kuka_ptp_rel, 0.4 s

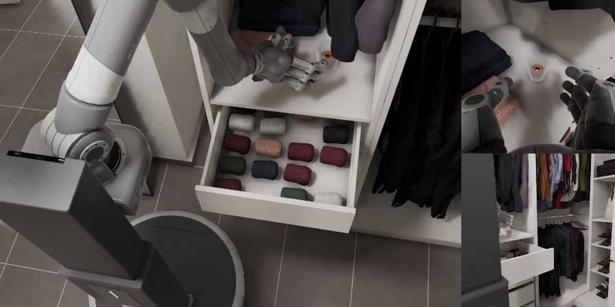R joints 37 37 -5 131 18 -52 106, 512 -420 312, 59 -60 -54, -72 -70 0, 100, tips 0 -63 176, 30 60 178, 0 60 178, -30 60 178. Torso joints 891. Camera -393 -494 1465, 44 16 -88, 19 -98 -8

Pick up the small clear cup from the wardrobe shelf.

PTP_REL {A1 0.08, A2 1.77, A3 0.08, A4 -2.20, A5 -0.11, A6 0.56, A7 -0.13}
GRIP(100.3)
